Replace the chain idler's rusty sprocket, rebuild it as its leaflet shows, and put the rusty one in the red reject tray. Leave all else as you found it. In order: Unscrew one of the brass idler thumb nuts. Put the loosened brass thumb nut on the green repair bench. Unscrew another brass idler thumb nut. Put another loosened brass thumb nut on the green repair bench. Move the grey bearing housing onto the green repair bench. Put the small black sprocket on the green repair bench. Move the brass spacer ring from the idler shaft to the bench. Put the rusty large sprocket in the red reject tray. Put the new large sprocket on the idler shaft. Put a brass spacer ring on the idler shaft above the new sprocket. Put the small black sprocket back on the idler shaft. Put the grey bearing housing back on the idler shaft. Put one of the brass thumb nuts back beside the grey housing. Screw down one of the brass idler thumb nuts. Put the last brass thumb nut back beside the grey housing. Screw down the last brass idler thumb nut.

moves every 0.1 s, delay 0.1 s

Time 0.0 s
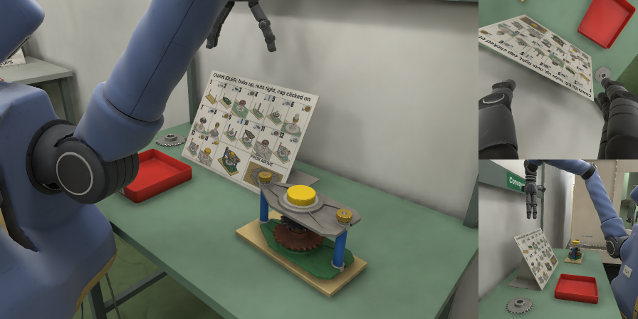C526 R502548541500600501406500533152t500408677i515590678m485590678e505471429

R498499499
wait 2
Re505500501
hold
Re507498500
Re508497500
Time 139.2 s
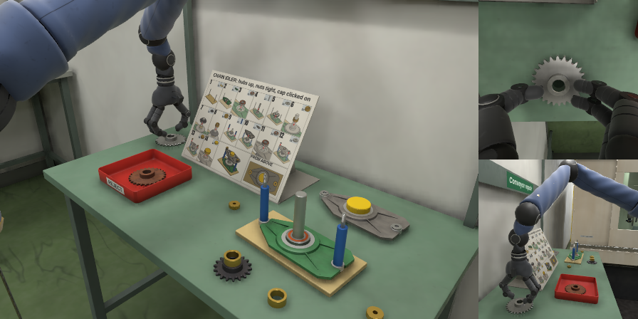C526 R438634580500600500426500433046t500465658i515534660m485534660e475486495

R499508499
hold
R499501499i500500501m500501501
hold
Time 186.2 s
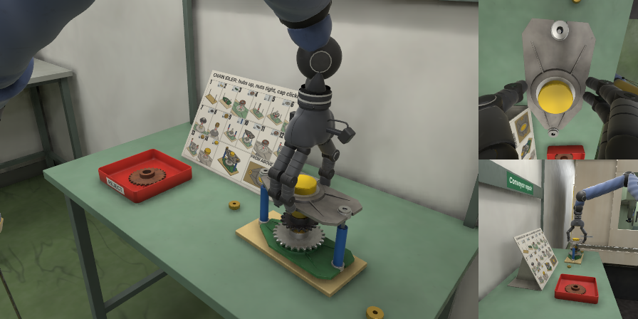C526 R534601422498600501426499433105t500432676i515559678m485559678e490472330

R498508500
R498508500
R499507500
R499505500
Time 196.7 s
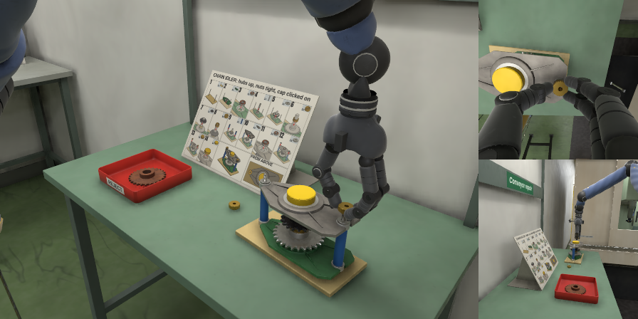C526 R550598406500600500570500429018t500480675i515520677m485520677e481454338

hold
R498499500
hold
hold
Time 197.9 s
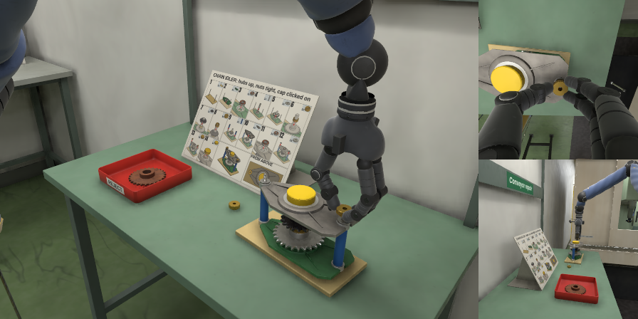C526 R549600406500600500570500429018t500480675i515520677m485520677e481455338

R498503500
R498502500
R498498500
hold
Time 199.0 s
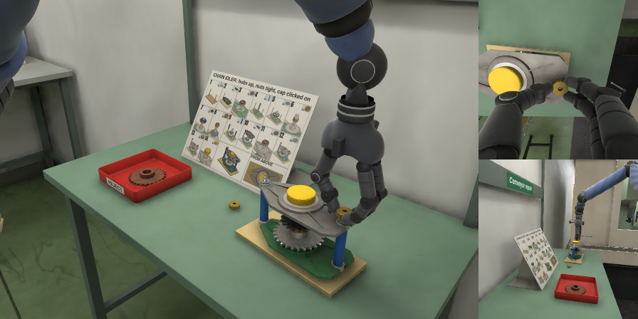C526 R550601406500600500569500427018t500480675i515520677m485520677e482455338

R499499500500526500500
R500499500500537501500
R500499500500545501500
R500499500500549500500e510521488
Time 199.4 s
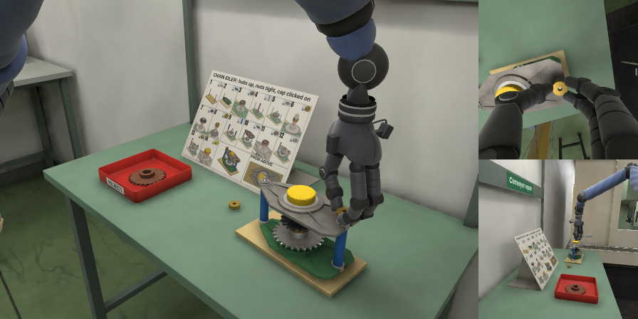C526 R550601406499600500532500405017t500480676i515520677m485520677e483458336

R500499500500550500500
R500499500500549500500
R500499500499549500500
R500499499499549500500e510521491
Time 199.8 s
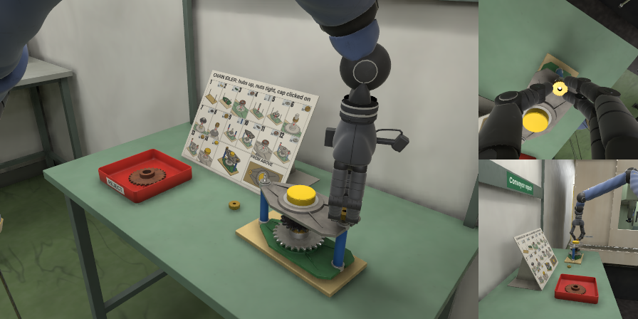C526 R550601406500600501459500409017t500479676i515519677m485519677e485465330

R500499499500550500500
R500499498500549500500
R499499498500549500500
R499499498499549500500
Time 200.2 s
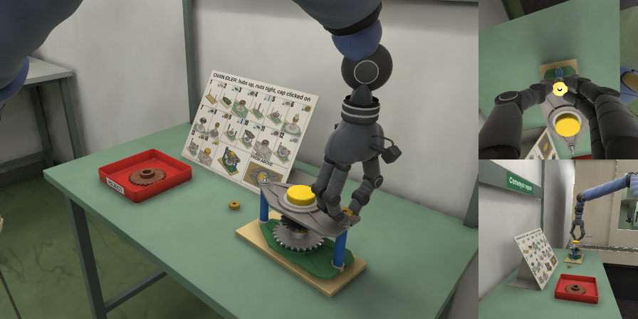C526 R551601406500600501408500461017t500479676i515519677m485519677e487473325

R499499498499549500500
R499499498500550500500e507519493
R499499498500549500500
R499499498499549500500
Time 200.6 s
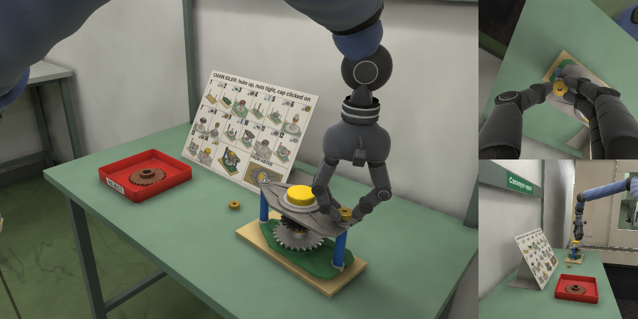C526 R551601405500600501406500534017t500479676i515519676m485520677e488479321

R499499498499549500500
R498499499500549500500e506518495
R498499499500548500500
R498499499500547500500t500518493
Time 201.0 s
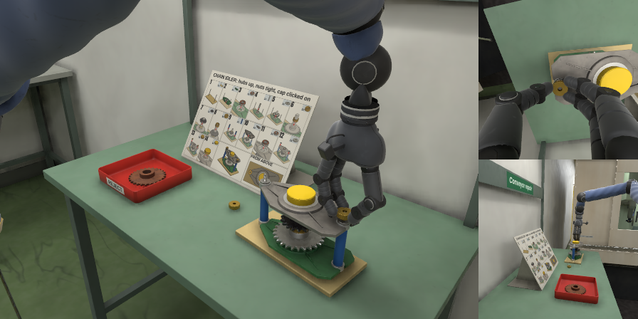C526 R550601405500600501453500588017t500479676i515519676m485520677e490485318

R498499499499547500500i500486495
R498498500499548500500e507515498
R498499500500547500500
R498499500500547500500
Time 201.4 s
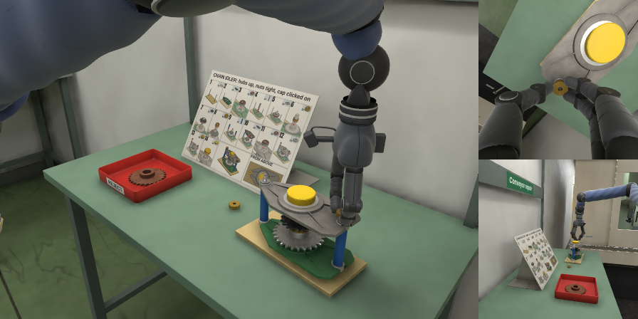C526 R550601405501600500523500597017t500480676i515520677m485520677e491491316

R498499500500547500500
R498499501500548500500e506514500
R498499501500547500500
R498499501500547501500
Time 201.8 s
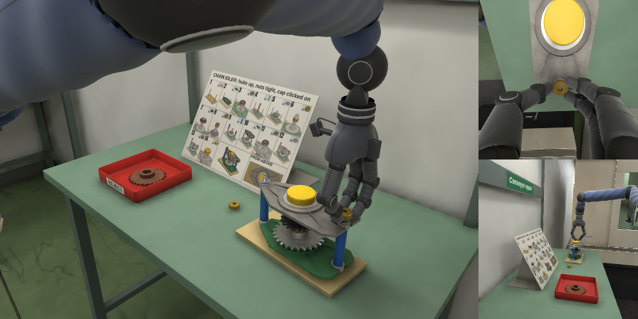C526 R550601405501600500581500559017t500480676i515520677m485520677e492496314

R498498501500543501500
R499499501499536500500e501488508
R499499501499525500500e498476511
R498498500500512500500
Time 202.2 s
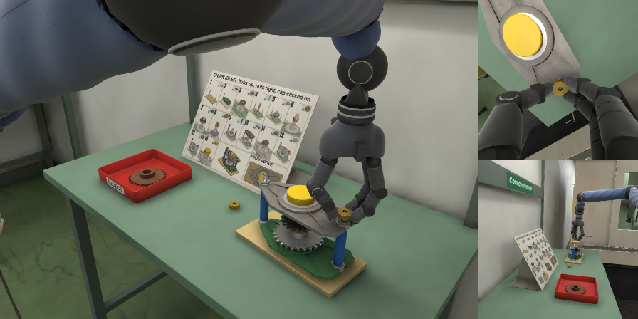C526 R550601405500600499600500504017t500480676i515520677m485520677e492496314

hold
hold
R499499500500497500500t500515494i500487495m500487495e501492506
R500499500500493500500t500506498i500494498m500495498e499484509
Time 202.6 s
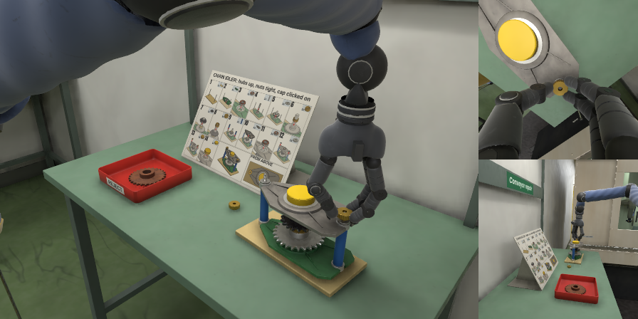C526 R550601405500600500600500497017t500480676i515520677m485520677e492492315

R500499499500484500500t500499500i500501500m500501500e497479510
R500499499500476500500t500498500i500502500m500502500
R500499499500467500500t500498500i500503500m500503500
R500499500500457500500t500497500i500503500m500505500
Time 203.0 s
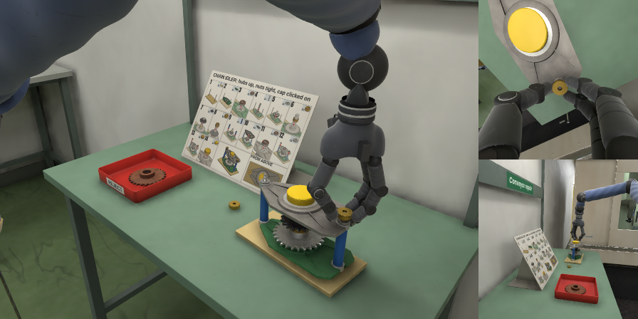C526 R550601405500600499597500524022t500477676i515522677m485521677e490485319

R499499500500452500500i500503500
R499499500500451500500t500498499m500502500
R500498500501452500500t500498500m500501500e500494505
R500499500501454500500t500498501m500501501e502500502
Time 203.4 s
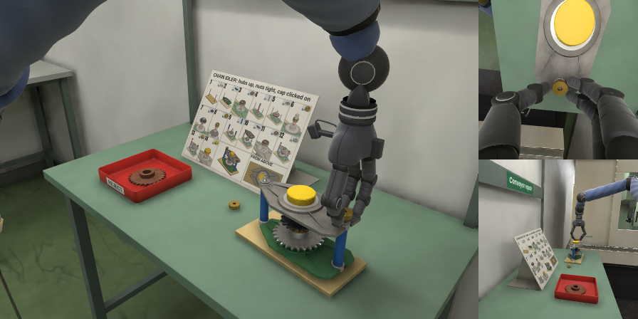C526 R550601405500600499557501582028t500474676i515525677m485525677e488478321

R500499500500456500500t500498501i500501501
R499499500500455500500m500501501
R499498501500453500500t500499500m500501500
R500498500500452499500
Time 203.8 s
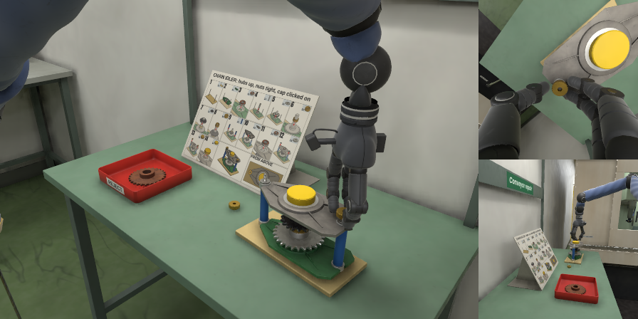C526 R550601405500600500492500600031t500472677i515526678m485526678e487475323

R500499501500451499500
R499499501500451500500e501491511
R499499501500451500500
R500499501501451500500
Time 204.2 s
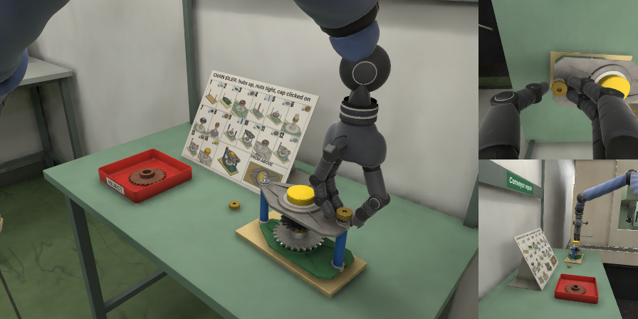C526 R550601405500600500427500568032t500472677i515527678m485527678e486468328

R500498501501451500500
R500498501500451500500
R499498501500451500500
R499499501500451500500
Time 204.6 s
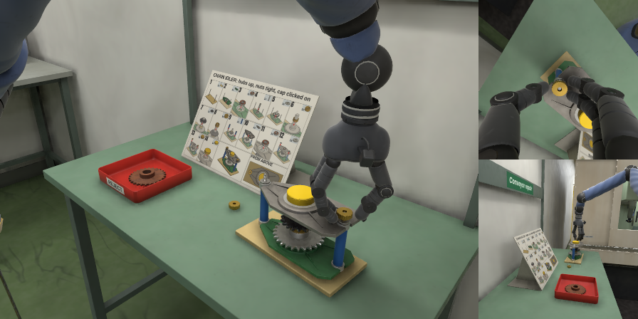C526 R550601406500600500400500501032t500472677i515526678m485527678e484462333

R499499501500451499500
R499498501501452499500
R499498500501451500500
R498498500500451500500
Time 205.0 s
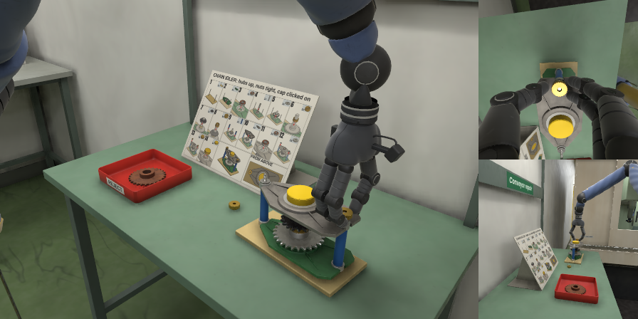C526 R550601406500600500426500433032t500472677i515526678m485527678e482454340

R498499501500452500500e501491517
R498498501501452500500
R498498500501451500500
R498498500500451500500
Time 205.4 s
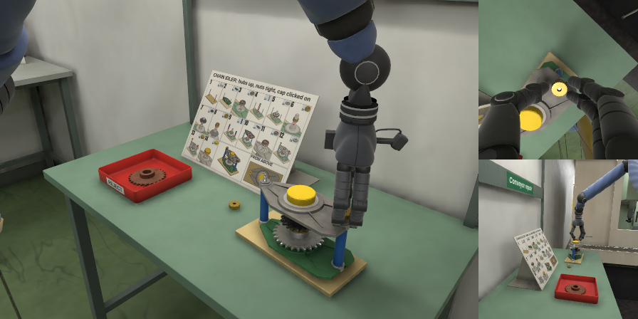C526 R550601406499600500490500400032t500472677i515526678m485527678e480448347

R498499500500452500500
R498499499500451500500
R498499499501450500500
R498498499501457500500
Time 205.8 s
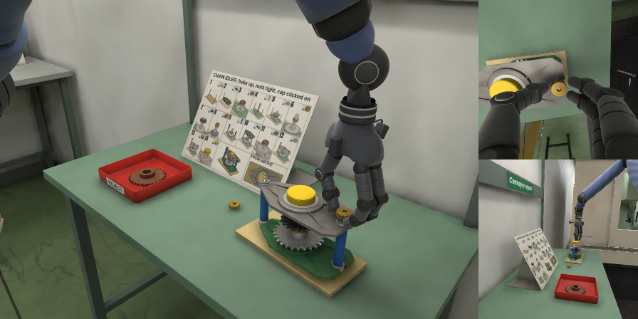C526 R550601406500600499560500420032t500472677i515526678m485527678e478442357

R499498499500468500500e502497512
R499499499500482500500
R499499500500493500500
hold
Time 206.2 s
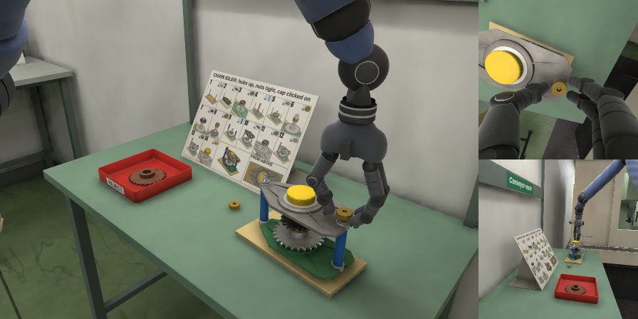C526 R550601406499600499587500451032t500472677i515526678m485527678e477439362

hold
R498499500501502500500t500503500i500497500m500498500
R497499500501505500500t500511500i500489500m500489500
R498499500500511500500t500512500i500489500m500488500
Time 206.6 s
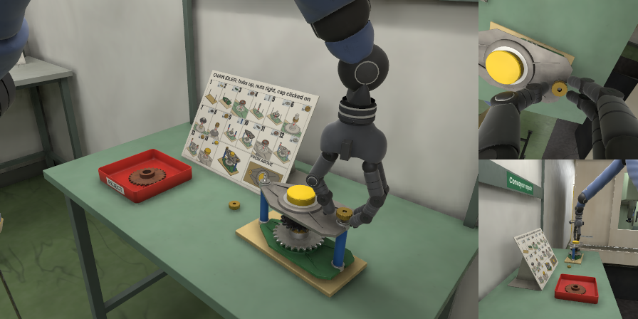C526 R550601406499600500586501450030t500473677i515525678m485526678e477439362

R499499500500519500500t500503499i500497499m500498499
R499499500500533500500t500507496i500494497m500496497
R500499500500544500500t500515493i500488495m500490495
R500498500500550500500t500519491i500485494m500486495
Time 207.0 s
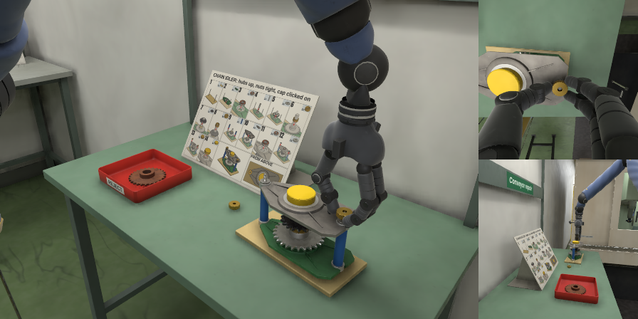C526 R550601406499600500561501421020t500479676i515521678m485521677e478441358

R500498500499551500500
R500498500499551500500t500520491i500485494m500486495
R500498500500551500500t500519492
R500498499500551500500
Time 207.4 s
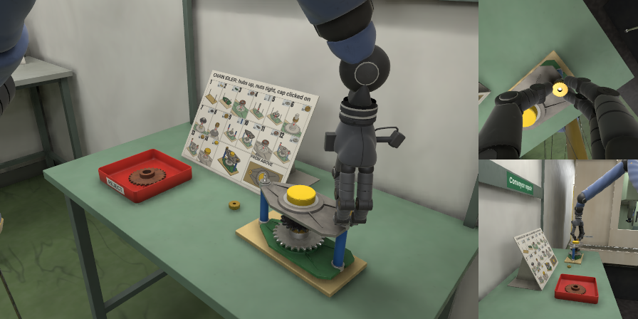C526 R550602406499600500489500401017t500480675i515519677m485520677e480447350

R500498498500551500500e510521482
R500498499499551500500
R500498499499550500500
R500497499500549500500
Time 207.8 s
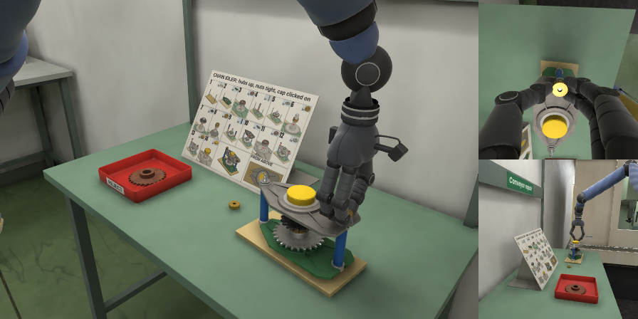C526 R551602406499600500423500436017t500480676i515519677m485520677e482454341

R500497498500548499500
R499497498500548500500
R499497499500548500500
R499498499499548500500
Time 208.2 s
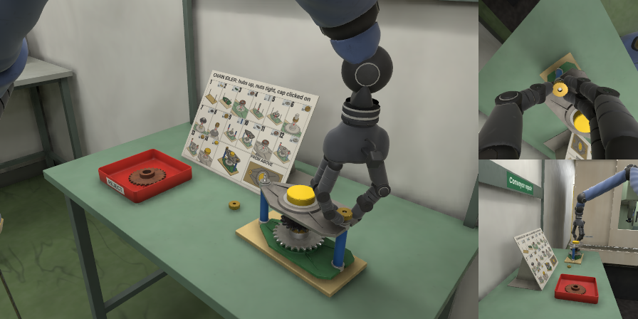C526 R551602406500600501400500504017t500480676i515519677m485520677e484460334

R499498499499549500500
R499498499500549500500e509520489
R499497499500549500500
R499497499500549500500
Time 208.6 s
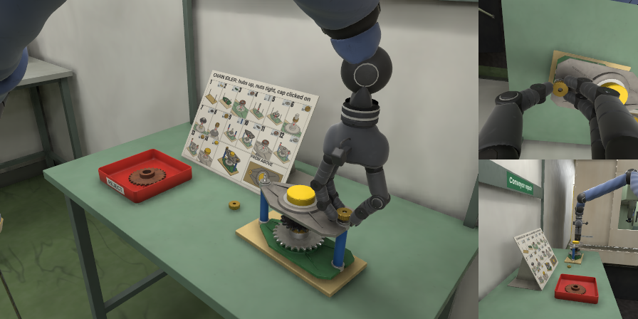C526 R551602405500600501429500570017t500480675i515519677m485521677e485467328

R498498499499549500500
R498498500499548500500
R498498500500549500500
R498497500500549500500
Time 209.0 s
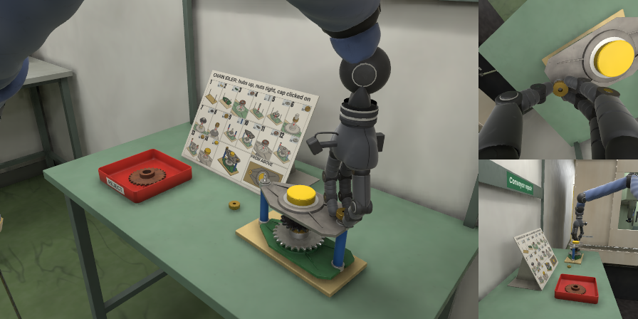C526 R550602405500600500495500600017t500480675i515520677m485521677e487474324

R499498500500548500500e507519494
R499498500499548500500
R499498500499549500500
R499498501500549500500
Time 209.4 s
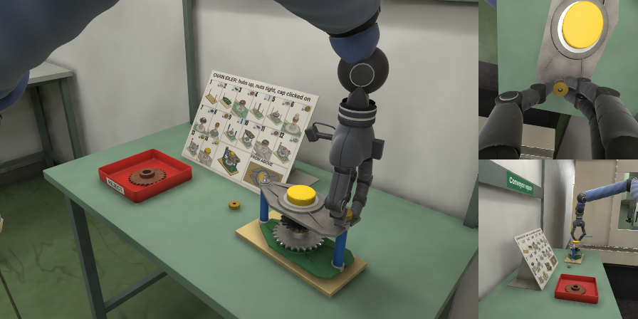C526 R550602405500600500563500578017t500480675i515520677m485521677e488481320

R499498501500549500500
R499498500500547500500
R500498500500539500500e503498505
R499498500499530500500e501490508
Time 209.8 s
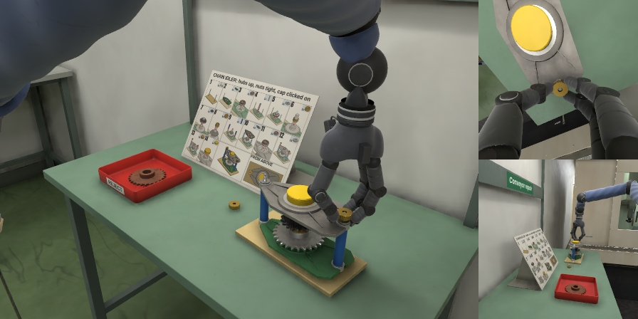C526 R550602406500600500598500518017t500480676i515519677m485520677e490486317

R499498500499516500500
R499498499500505500500
hold
hold
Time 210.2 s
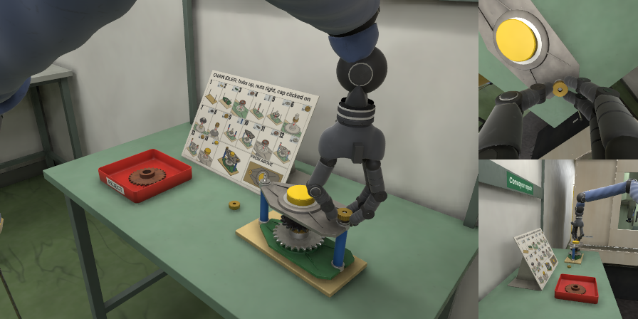C526 R550602406500600500600500497017t500480676i515519677m485520677e490484319

R500498499500497500500t500510497i500492498m500492498
R501498498500492500500t500499500i500499500m500499500
R501498498500482500500t500499500i500502500m500502500
R500498498500471500500t500498499i500503500m500503500
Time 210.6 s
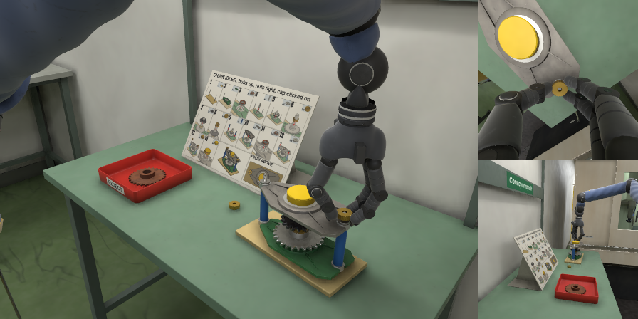C526 R550602405500600500600500505020t500477676i515520678m485520677e490483319

R500498498500460500500t500498499i500504500m500505500
R500498499500453499500t500498499i500503500
R499499500500450499500i500503500m500502500
R499499500500451500500i500501500
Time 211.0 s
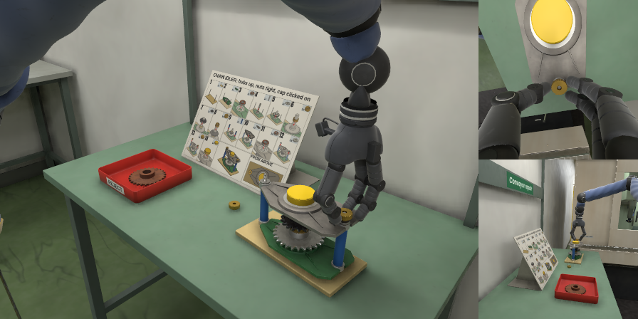C526 R550601405500600500579500562027t500475675i515524678m485525677e488478321

R499498500500451500500t500499501i500501500
R500498500500451500500t500498501i500501500m500501500
R500499500500451500500t500498501
R500499501500452500500i500501500m500502500
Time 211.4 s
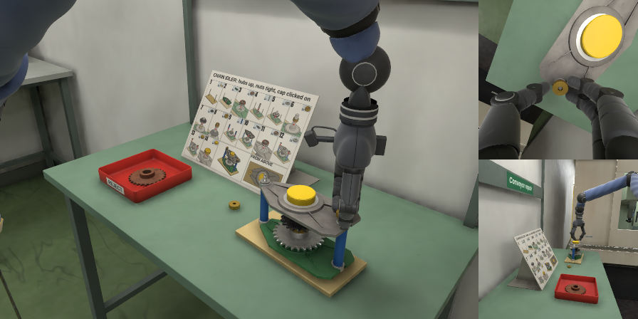C526 R550601405500600500516500599030t500473676i515526678m485525677e486471325

R499499501500451500500t500499500i500501500m500501501
R499498501500451500500t500499500
R500498500501451500500
R500498501501451500500
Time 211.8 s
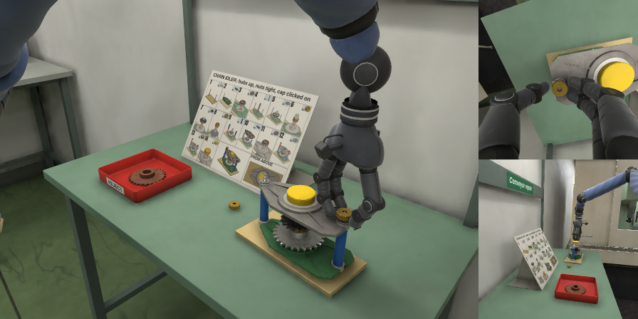C526 R550601406500600500445500584032t500472676i515527678m485527678e485464331

R500499501500451500500
R499499501500451499500
R499498501501451499500
R499498501501452500500
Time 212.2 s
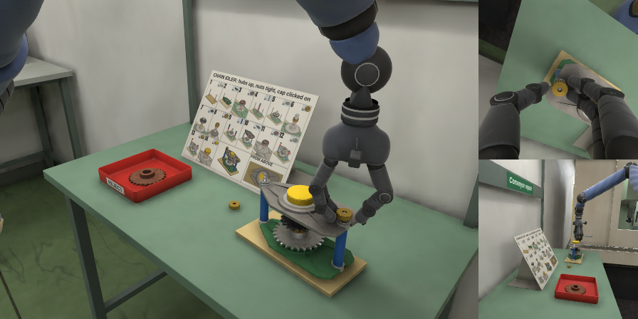C526 R550602406500600500403500524032t500472676i515527678m485527678e483457337

R499498500500452500500
R499498501500451500500e501490517
R499498501500451500500
R499499501501451500500
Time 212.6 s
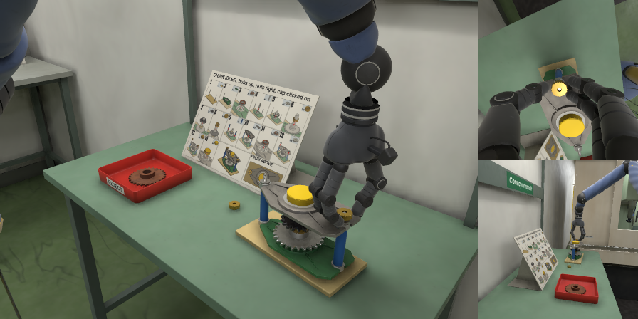C526 R550601406499600500412500453032t500472676i515527678m485527678e481451344

R498499500501450500500
R498498500500449499500
R498498500500448499500
R498499501501449500500
